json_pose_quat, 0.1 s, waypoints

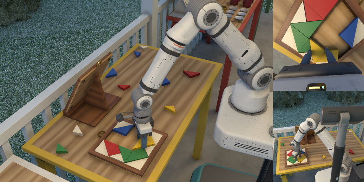R 441 305 41, 0 0 -100, 61 -79 0, 48. Base. Camera 142 1140 960, 29 -75 -60, -94 -35 -1
{"arm": {"position": [0.441, 0.305, 0.041], "rotation": [0.000, -0.947, -0.322, 0.001], "gripper": 0.048}, "base": [0.000, 0.000, 0.000]}

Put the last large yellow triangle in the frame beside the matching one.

{"arm": {"position": [0.441, 0.304, 0.039], "rotation": [0.003, -0.948, -0.318, 0.002], "gripper": 0.044}}
